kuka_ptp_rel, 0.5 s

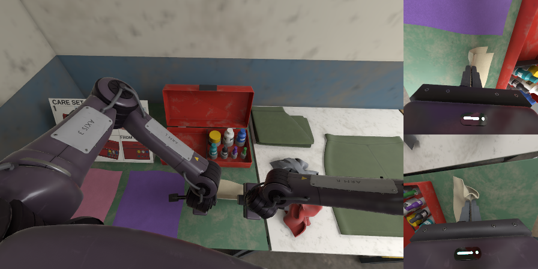R joints 75 29 -120 109 -45 -41 57, 392 -72 65, 33 9 -94, -92 -21 -34, 3. L joints 79 18 -126 111 -62 -43 106, 355 94 65, 33 9 -94, 91 22 34, 2. Torso joints 853. Base. Head 17 52. Camera 128 22 758, 59 18 -79, 30 -96 0

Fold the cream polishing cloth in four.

R: PTP_REL {A1 -2.07, A2 1.09, A3 -5.85, A4 3.51, A5 8.58, A6 -7.94, A7 -2.89}
R: GRIP(4.2)
L: PTP_REL {A1 -5.57, A2 -5.38, A3 -1.41, A4 -0.68, A5 -5.04, A6 -7.35, A7 8.96}
L: GRIP(0.0)
